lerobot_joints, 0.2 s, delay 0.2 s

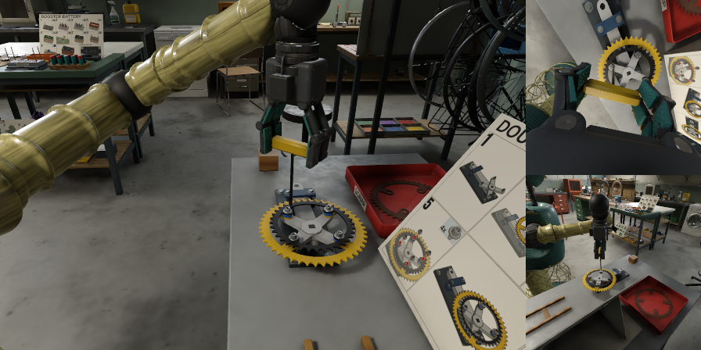R joints 93 -24 -118 116 74 -114 89, 546 -479 1073, 0 -1 -100, -9 -100 1, 79. Torso joints 506. Base. Camera 75 -714 1312, 74 47 -48, 53 -85 0
{"j1.pos": 92.6, "j2.pos": -23.6, "j3.pos": -118.2, "j4.pos": 115.7, "j5.pos": 73.9, "j6.pos": -114.2, "j7.pos": 88.6, "grip.pos": 70, "t1.pos": 505.9, "forward.pos": 0.0, "left.pos": 0.0, "turn_left.pos": 0.0}

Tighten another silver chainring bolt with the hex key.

{"j1.pos": 95.9, "j2.pos": -23.6, "j3.pos": -114.0, "j4.pos": 114.3, "j5.pos": 73.1, "j6.pos": -110.6, "j7.pos": 43.0, "grip.pos": 61, "t1.pos": 506.8, "forward.pos": -0.2, "left.pos": 0.1, "turn_left.pos": 0.0}
